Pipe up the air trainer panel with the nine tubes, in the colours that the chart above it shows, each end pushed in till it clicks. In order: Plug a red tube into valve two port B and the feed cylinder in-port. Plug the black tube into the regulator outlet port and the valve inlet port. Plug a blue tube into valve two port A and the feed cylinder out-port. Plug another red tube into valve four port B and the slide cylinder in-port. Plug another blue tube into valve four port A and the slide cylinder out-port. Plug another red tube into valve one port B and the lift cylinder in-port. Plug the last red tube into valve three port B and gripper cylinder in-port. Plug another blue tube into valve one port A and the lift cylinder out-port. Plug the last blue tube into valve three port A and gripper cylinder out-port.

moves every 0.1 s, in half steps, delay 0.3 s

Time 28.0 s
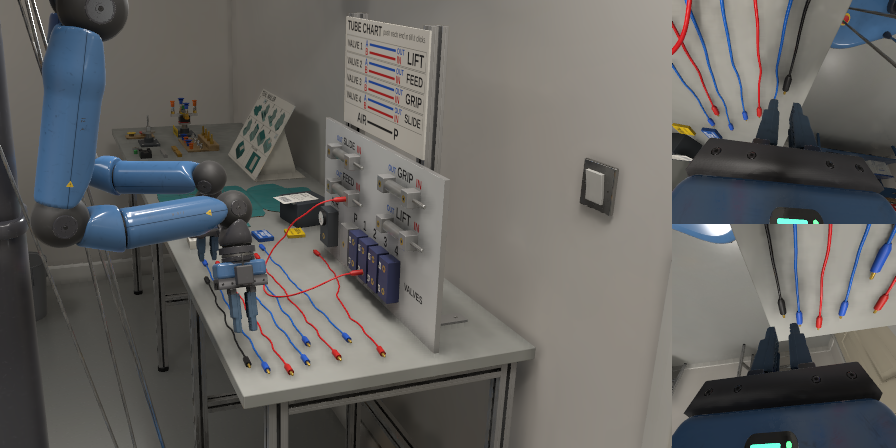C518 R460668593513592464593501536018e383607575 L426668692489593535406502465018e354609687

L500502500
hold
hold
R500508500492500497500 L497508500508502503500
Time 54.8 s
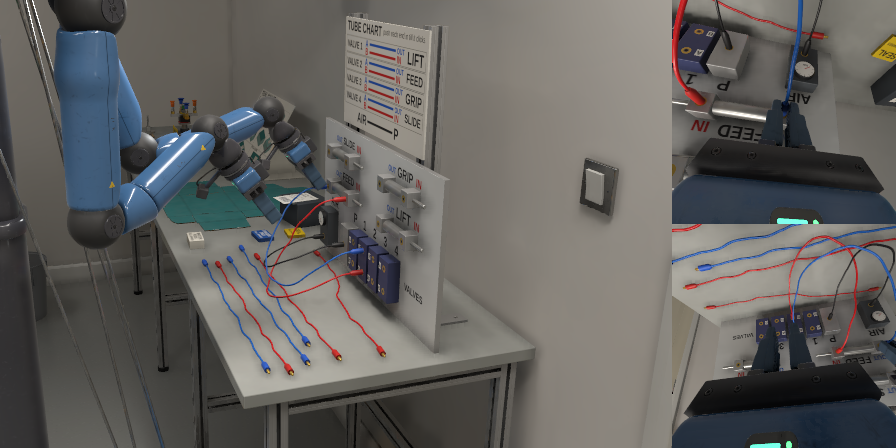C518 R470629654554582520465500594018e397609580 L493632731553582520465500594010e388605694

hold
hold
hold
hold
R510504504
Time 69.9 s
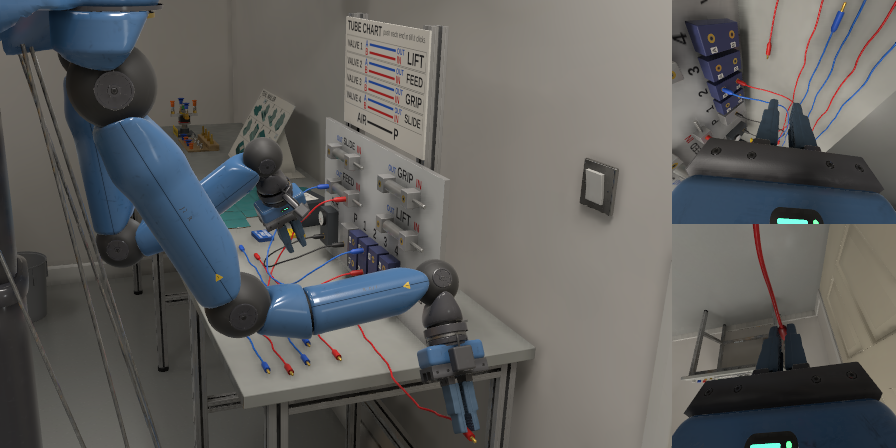C518 R554668512520582447594500534010e467620519 L483640637523590538413537466018e402628609

R501498504 L569552528498500524500
R500498503 L555554522498500518500
L542560518498500516500
R499498501 L534564515498502513500
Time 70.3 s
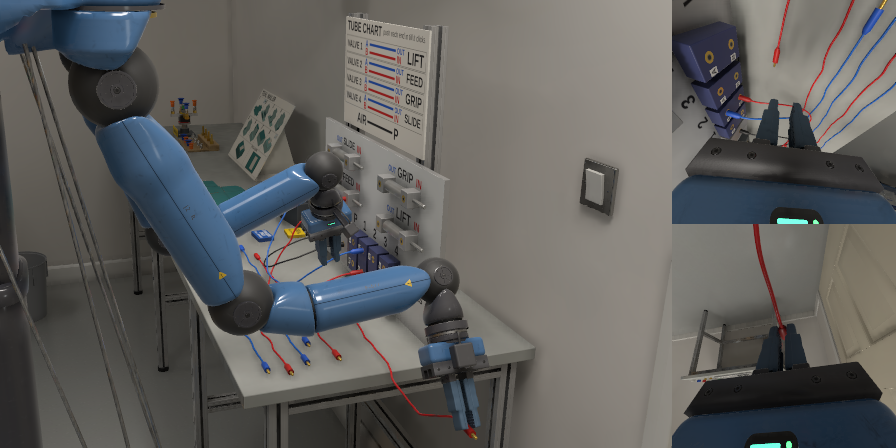C518 R555668514520582446594500535010e467620520 L499649645505593537408519465018e425623613

L525556509497502508500
L518542505499500504500
L510524502500500503500
L503510500
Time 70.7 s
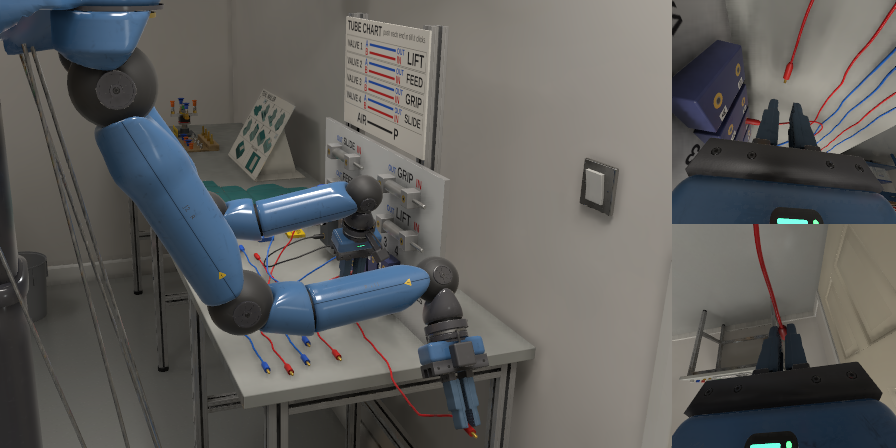C518 R555668515520582447594500535010e467620520 L511664650490593536407503465018e439616616

L501504499
L500502500
hold
hold
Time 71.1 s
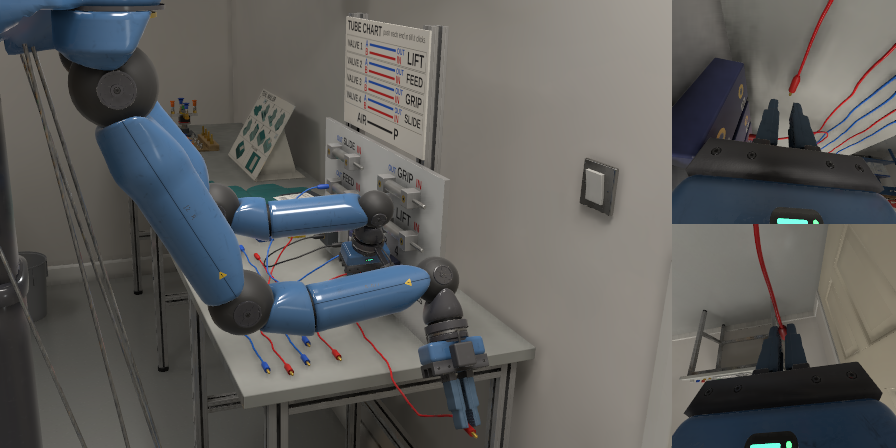C518 R555668515520582447594500535010e467620520 L514671651486593535406500465018e443613617

hold
L496508496508504503500
L490516490520506506500
L489522488525508509500
L490526487525508509500
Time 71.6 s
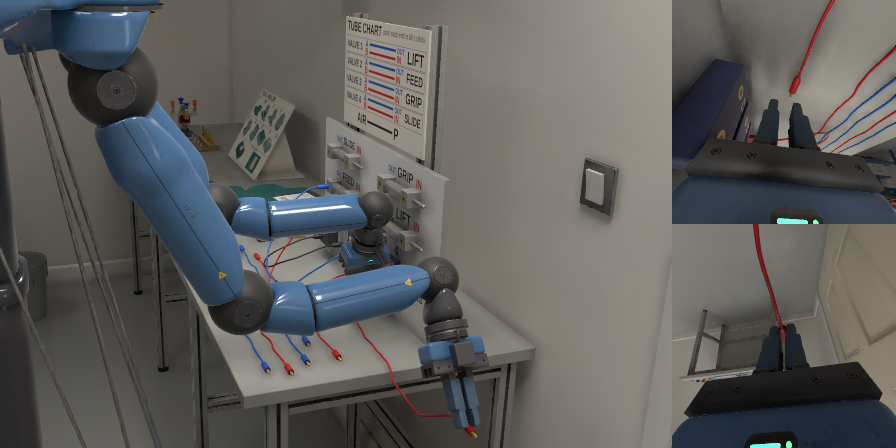C518 R555668515520582447594500535010e467620520 L514671651487593535406500465018e443613617

L493526490518506505500
L496526496510502502500
L497526500504500501500
L499524501
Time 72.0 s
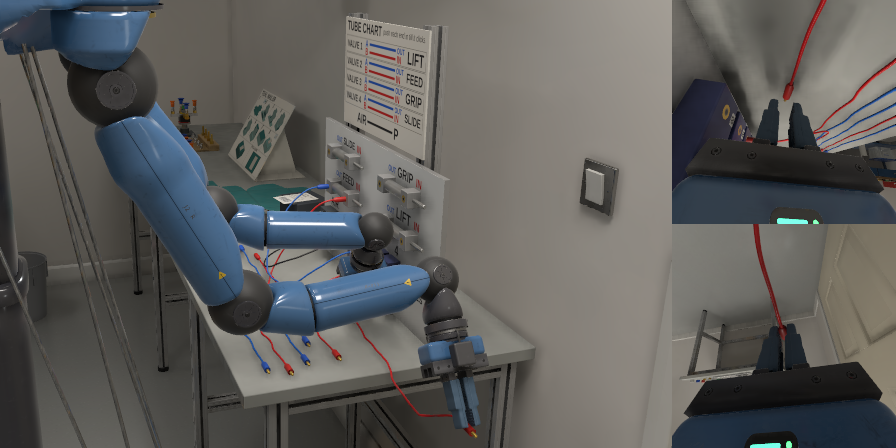C518 R555668515520582447594500535010e467620520 L512676648484585551405500470018e443613612

L500516500
L500504500
L500502500499502499481
hold
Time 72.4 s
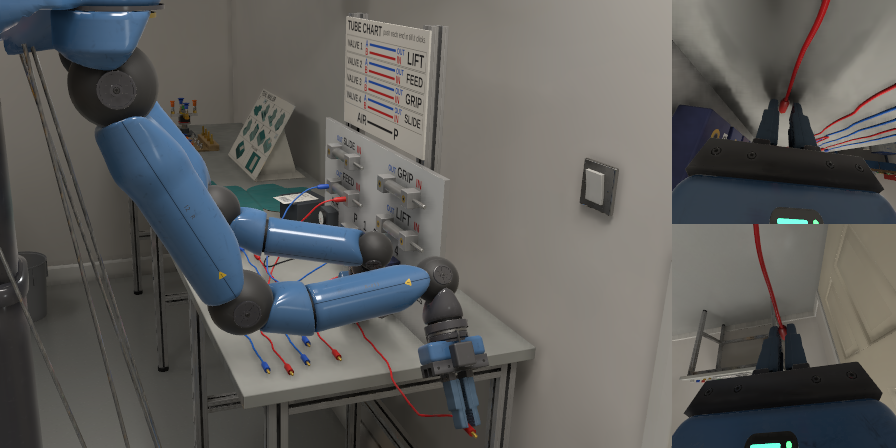C518 R555668515520582447594500535010e467620520 L512682648483582555404500471018e444612611

L500502500500500500500
hold
hold
hold
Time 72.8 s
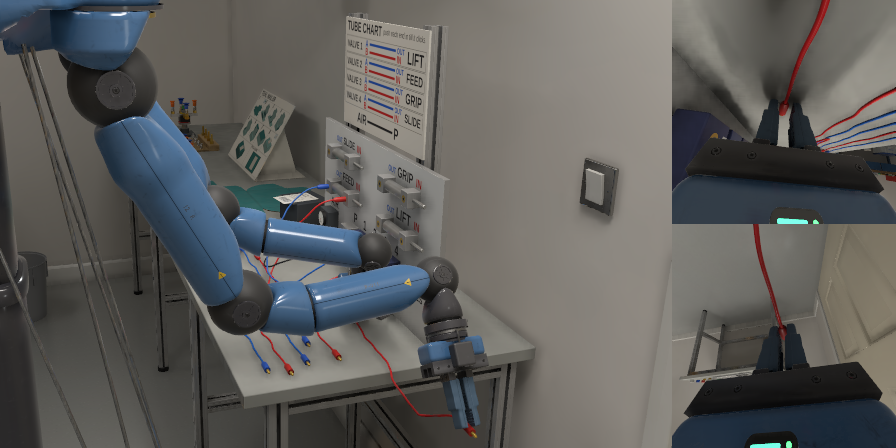C518 R555668515520582447594500535010e467620520 L512682648484582555404500472019e444612611

hold
hold
R497500500 L496476499
R494498500499500499500 L493450496
R492486500 L489434494500500497500
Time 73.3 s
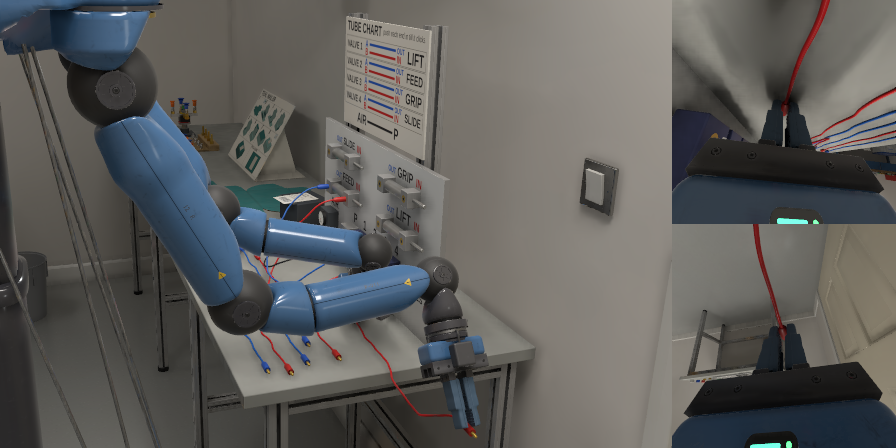C518 R555668515520582447594500535010e467620520 L512682648484582555404500471011e444612611

R490470498 L485422493502500493500
R484444498 L479410490502500484500
R479420501499498501500 L475400485500502477500
R469420519499484501500 L469402482500514480500
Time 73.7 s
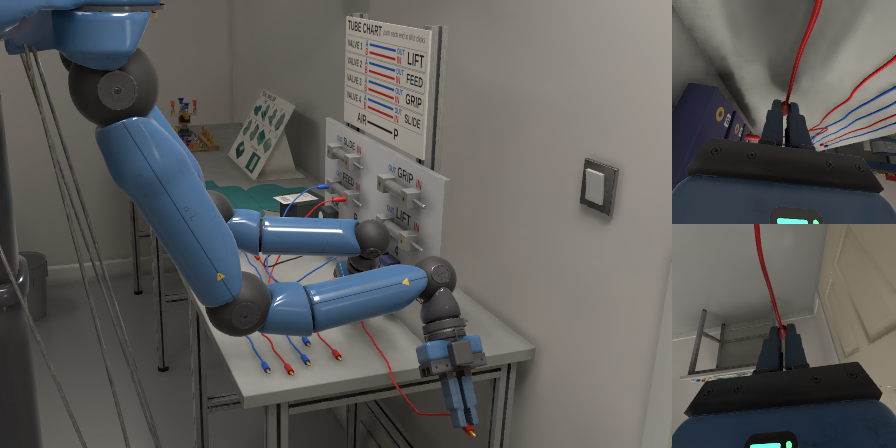C518 R554667515521582446594500535010e466620520 L510673647485582555404501472011e440615611

R457434539500470500500 L466414480503528486500
R450460551500460500500 L468440478506538494500
R449484560499454501500 L474466478506544503500
R451496564499450501500 L478478480506546506500
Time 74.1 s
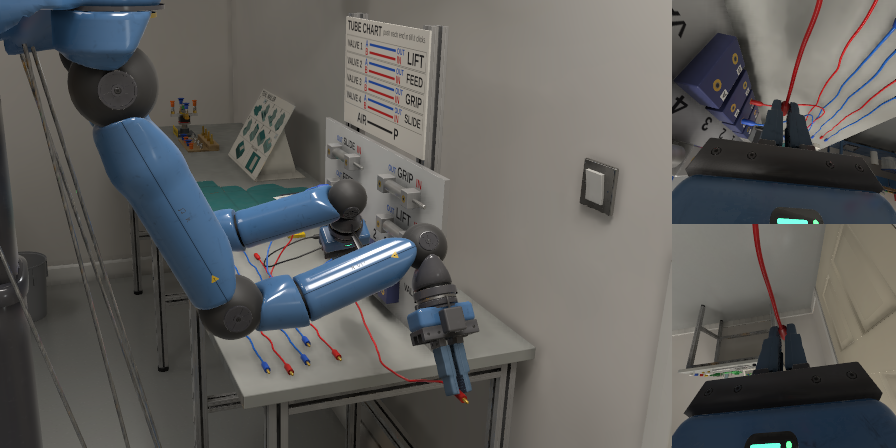C518 R549652517524582447591500540010e463622520 L505652644500584555404515477011e428622609

R452498566500450500500 L479482478506546506500
R451498564500452500500 L479482478506548506500
R449498563500452500500 L478482480506548506500
R448498564500450500500 L476482478504546504500
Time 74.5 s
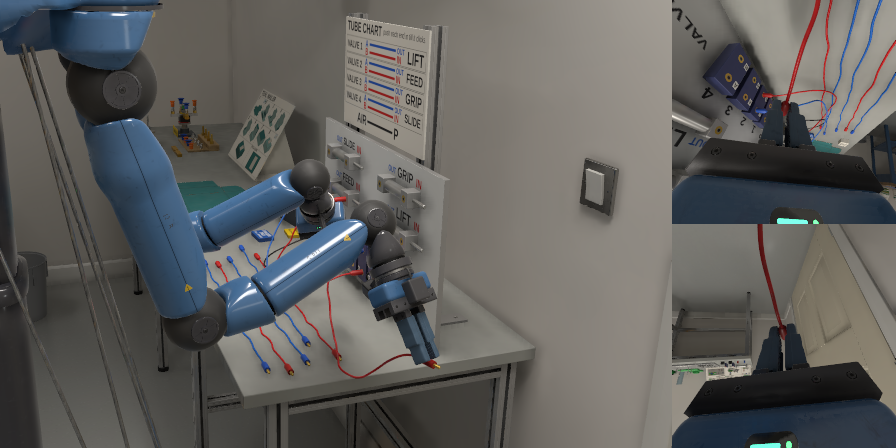C518 R538646529540582458573500569010e449626518 L499643639518582555402516509011e415626608

R448498567501450501500 L476484476504546504500
R448498567501452501500 L478484477506546506500
R449500566500452500500 L478484477504546507500
R448500564500450500500 L478484477504546507500
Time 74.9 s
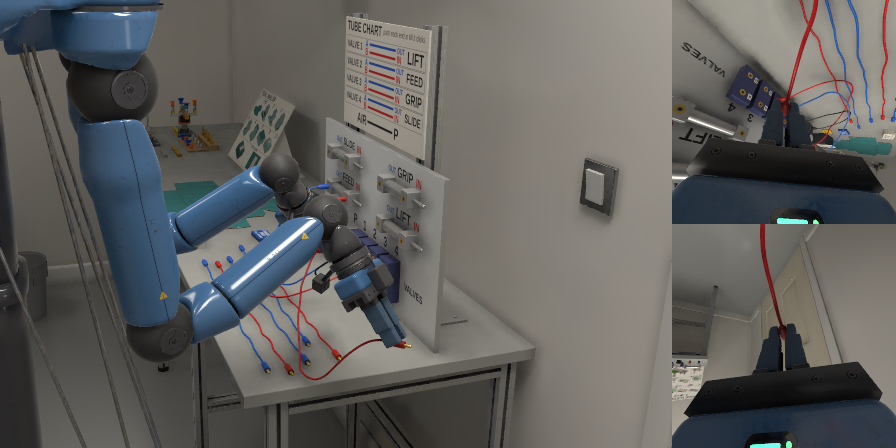C518 R527646544553581475542500591010e437628513 L494639634534581548411511544011e403628608

R446498565501450501500 L478484477504546504500
R445498567501452501500 L475482477504544504500
R446498563500454500500 L475484477504544504500
R457498550500462500500 L481488480504536504500
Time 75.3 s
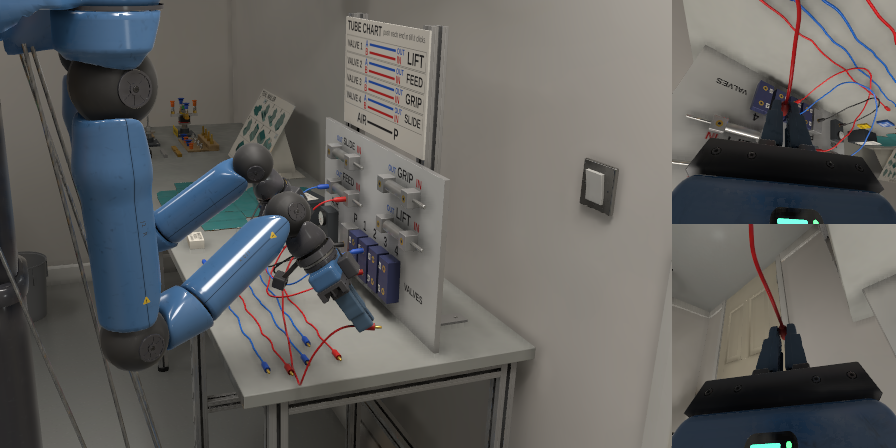C518 R515645558558581496505501600010e430629508 L489635629546581537432505573011e394629608

R470498538501472501500 L486490486503526503500
R484500521501484501500 L493494493500514503500
R496500507
L501500499501500501500
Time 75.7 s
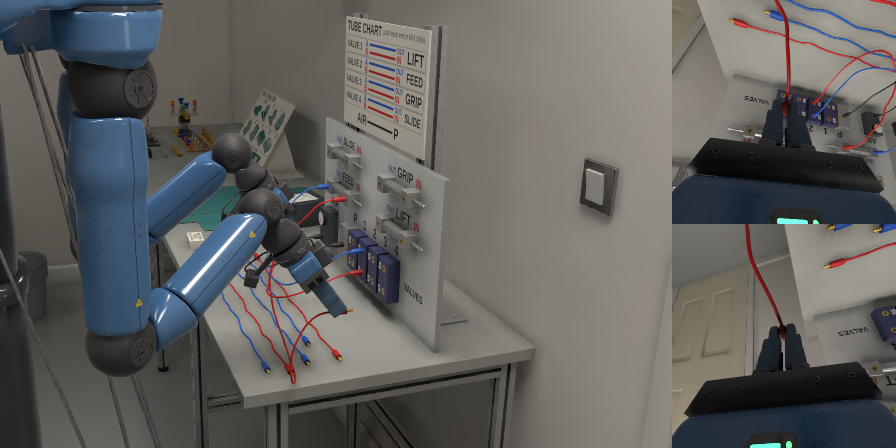C518 R504645571556581516472501596010e427629504 L484631624553581523459501591011e387629608

hold
hold
hold
hold
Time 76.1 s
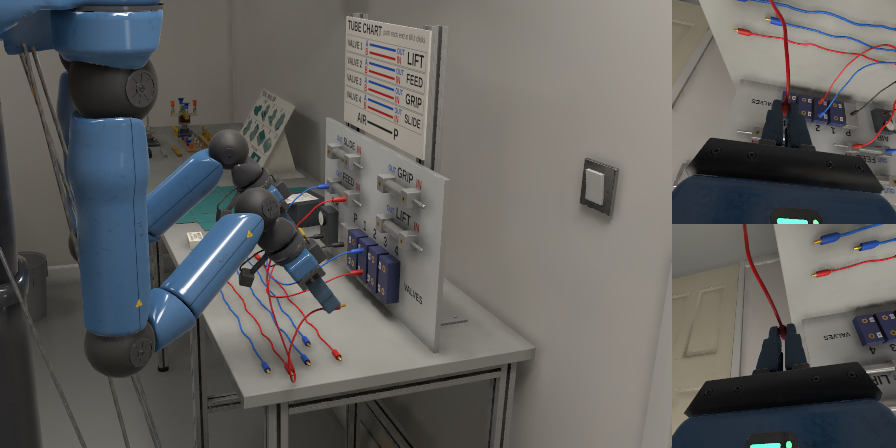C518 R502645574554582520465500594010e426629503 L483631623554582520465500594011e387629608

hold
R500500497
hold
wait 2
R500496500 L499496501
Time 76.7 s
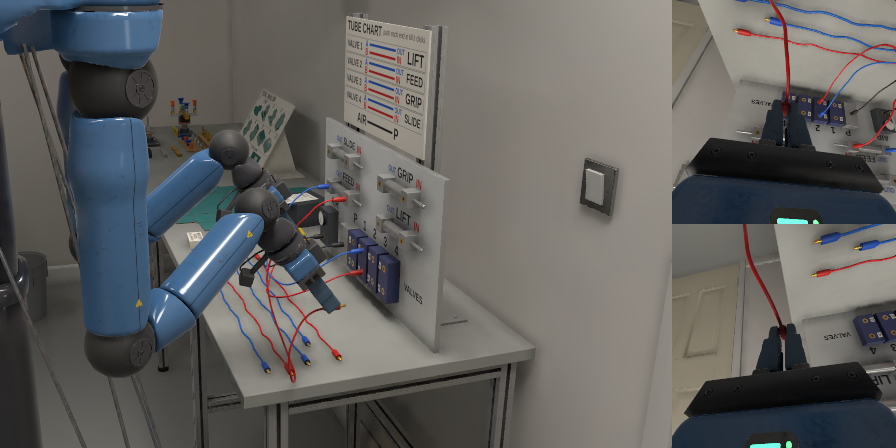C518 R502645574554582520465500594010e426629503 L483631623553582520465500594011e387629608

R500486500e500486500 L500484500e497486500
R500468500e499468499 L500468500e497468500
R500456500e500458500 L500456500e500458500
R500448500e503458503 L500450500e506458500
R500448500e503458503 L500450500e506458500
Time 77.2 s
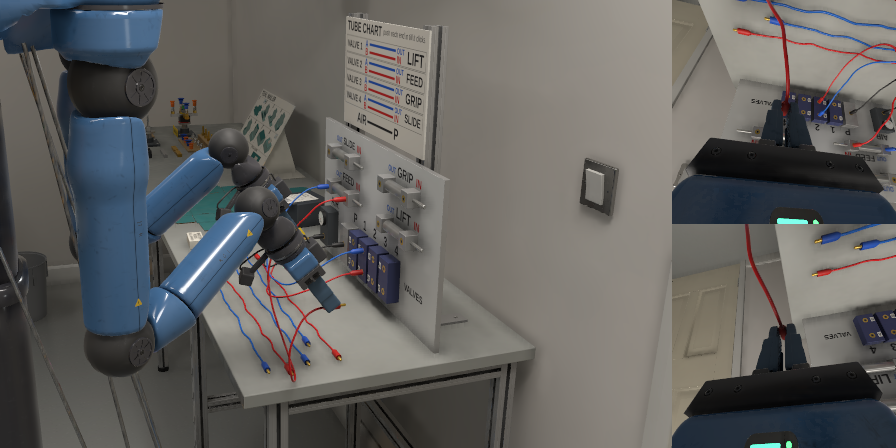C518 R502643574554582520465500594010e426628503 L483629623553582520465500593011e387628608

R500454500e500458500 L500454500e500458500
R500460500e499458499 L500458500e497458500
R500464500e497458497 L500464500e494458500
R499476501e496464496 L500476500e489462500
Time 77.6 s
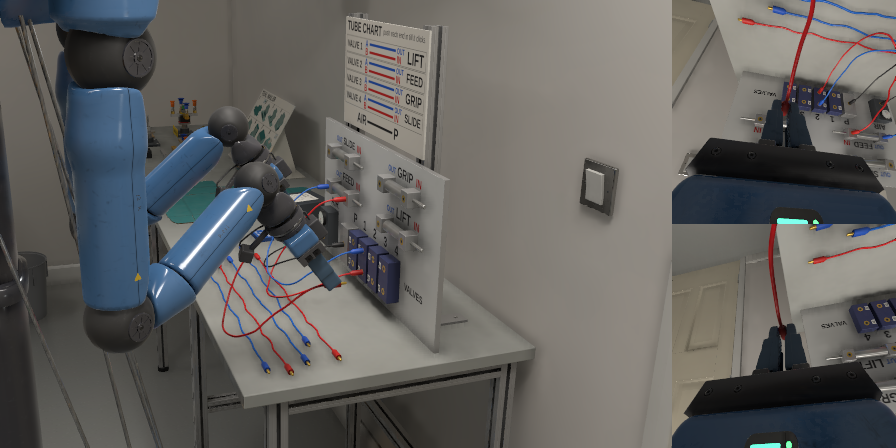C518 R502632574554582520465500594010e427618504 L483619623553582520465500594011e388618608

R499490501
hold
hold
hold
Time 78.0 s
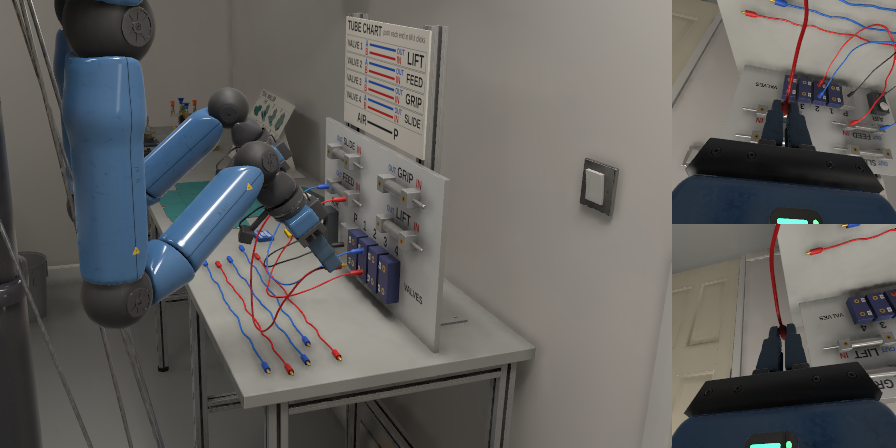C518 R502625574554582520465500594010e426609503 L483611623553582520465500594011e387609608

hold
hold
hold
hold
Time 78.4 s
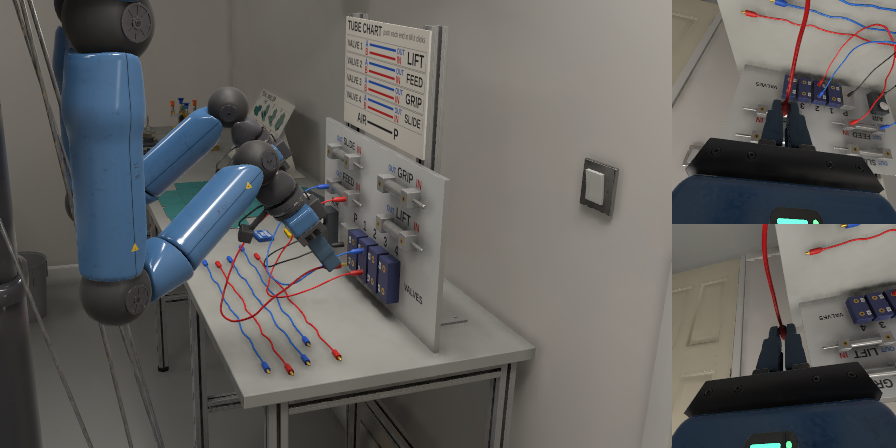C518 R502625574554582520465500594010e426609503 L483611623553582520465500594011e387609608

hold
hold
hold
B500501500
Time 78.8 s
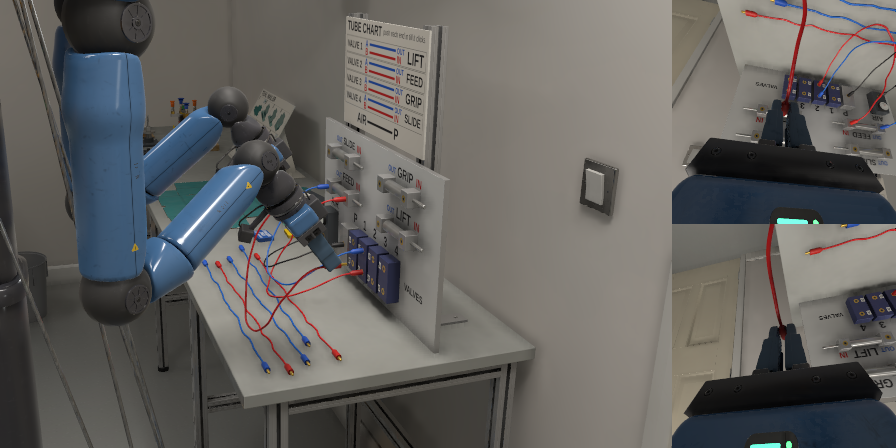C518 R502625574554582520465500594010e426609503 L483611623553582520465500594011e387609608

B499506500
B497515500
B496524500
B495531501
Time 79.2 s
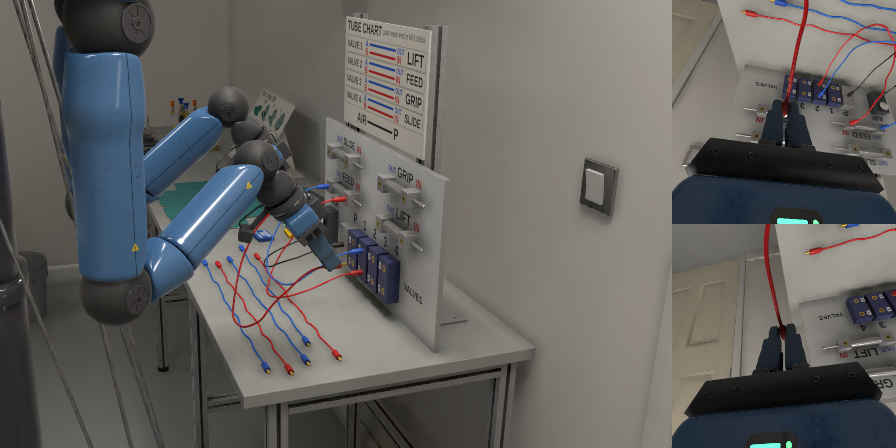C518 R502625574554582520465500594010e426609503 L483611623553582520465500593011e387609608

B494537501
B493542501
B492546500
B492547500
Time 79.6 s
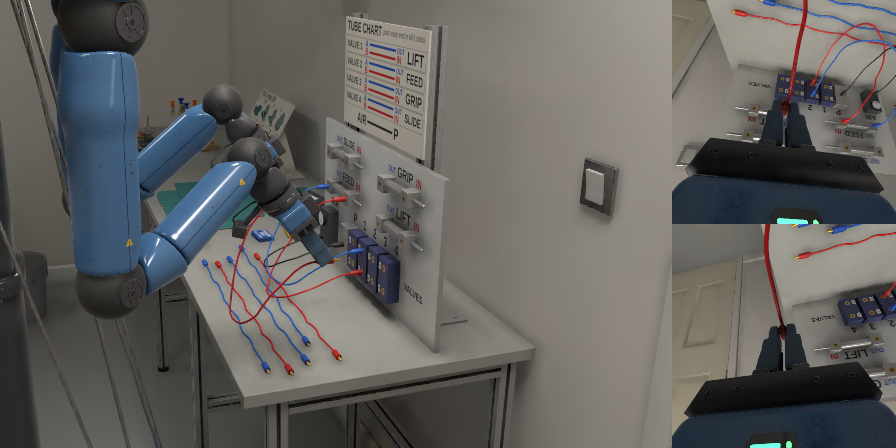C518 R497625582554582520465500594010e422609512 L479611631553582521464499593011e382609617

B492547501
B492547501
B493544500
B494540500
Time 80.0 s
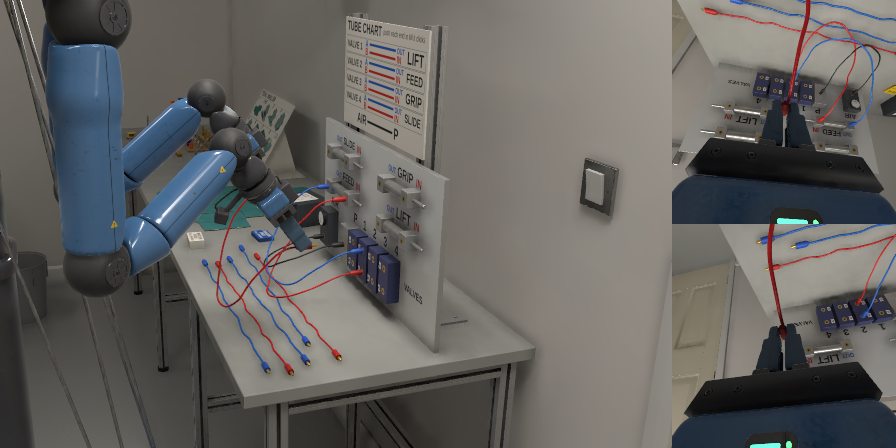C518 R487625600554582520465500594010e412609529 L468611649553582521464500593011e372609634

B494535501
R503500494 B495529501
B497521500
B498512500
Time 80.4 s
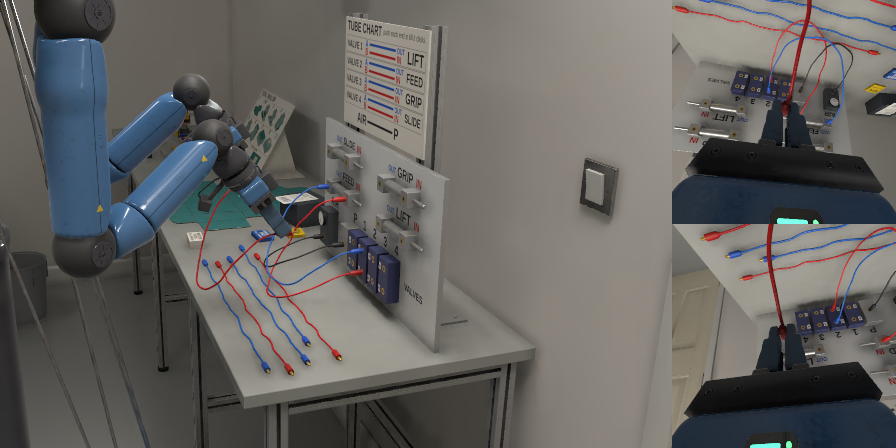C518 R476625618554582520465500594010e402609547 L458611667553582520464500593011e362609651

hold
hold
hold
hold
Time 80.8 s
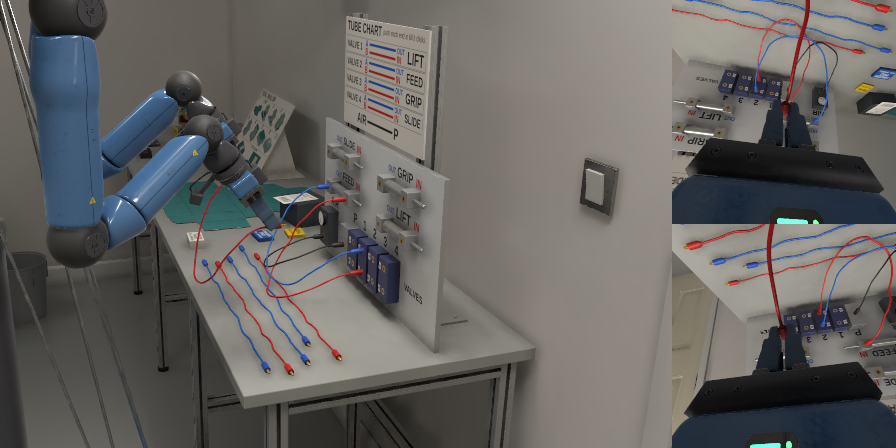C518 R471625627554582520465501594010e397609555 L453611676553582520464500593011e357609660

hold
hold
hold
hold
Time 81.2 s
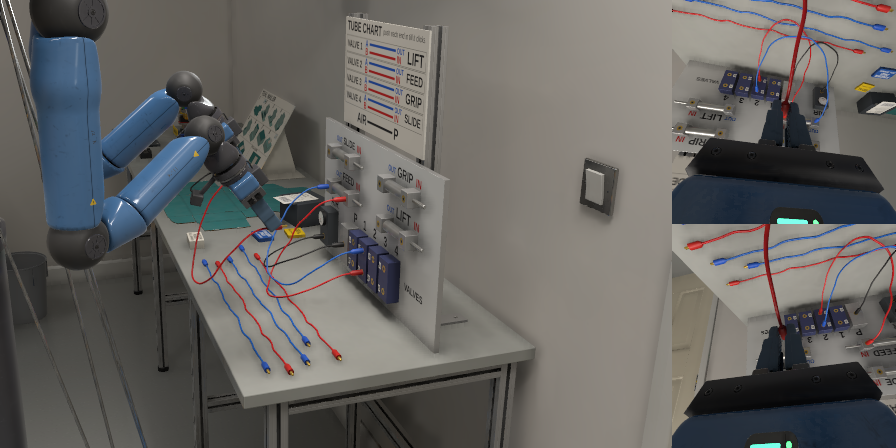C518 R472625626554582520465500594010e397609555 L453611675553582521464499593011e357609660

hold
hold
hold
hold
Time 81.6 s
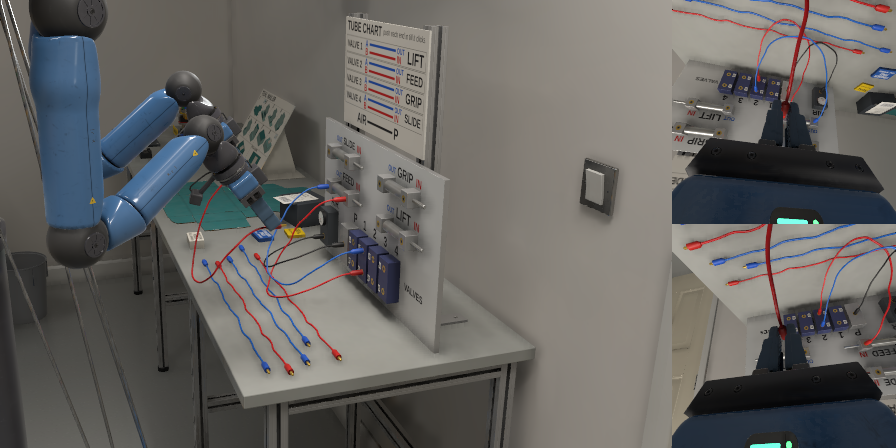C518 R472625627554582520465500594010e397609555 L453611676553582521464500593011e357609660

hold
R527508510 L514488514
R556518521 L531474529
R584530533 L549462542
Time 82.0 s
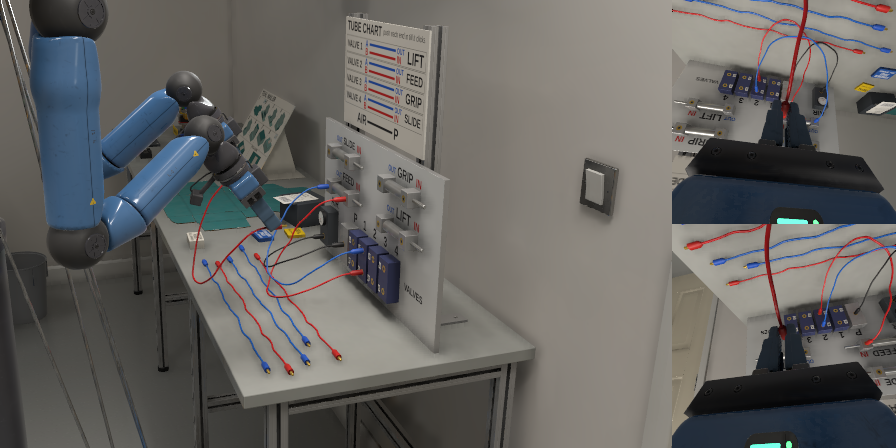C518 R472625626554582520465500594010e397609555 L453611675553582521464500593011e357609660

R601540539 L558458549500502500500
R597546537 L554464545
R583552531500500500500 L543474536
R566556525 L531484523
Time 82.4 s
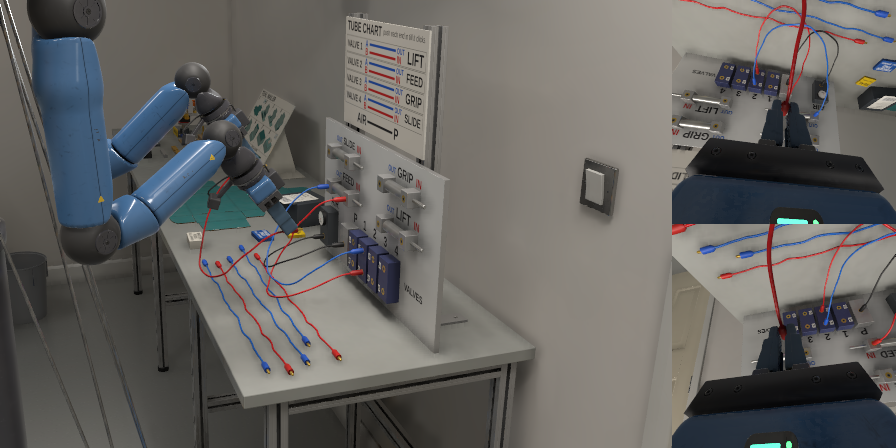C518 R483629631554582520465500594010e402609562 L459606681553582521464500593011e367609661

R553560521 L521490513
R546564516 L520496509
R546570516 L518500507
R548572518 L518502507
